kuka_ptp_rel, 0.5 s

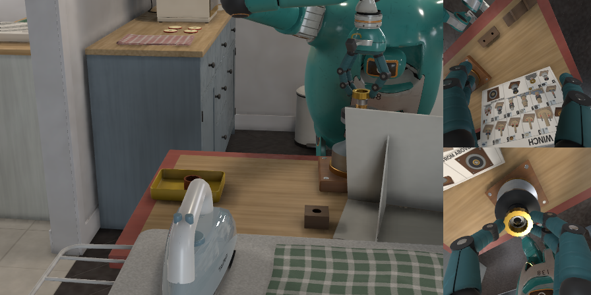R joints 113 68 -69 118 108 -94 -154, 410 -149 231, 1 0 -100, -64 -77 0, 35, tips 0 -26 145, 12 26 146, -12 26 146. L joints 117 61 -65 95 -71 106 106, 479 151 304, 0 0 -100, 75 67 0, 126, tips 0 75 145, 12 -74 147, -12 -74 147. Torso joints 435. Camera 1777 -532 610, -93 4 -35, 4 100 0

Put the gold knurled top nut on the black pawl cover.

R: PTP_REL {A1 -0.17, A2 -0.08, A3 -0.03, A4 0.31, A5 -0.16, A6 0.21, A7 0.31}
R: GRIP(19.9)
L: PTP_REL {A1 0.05, A2 -0.09, A3 -0.01, A4 -0.02, A5 0.00, A6 0.02, A7 0.07}
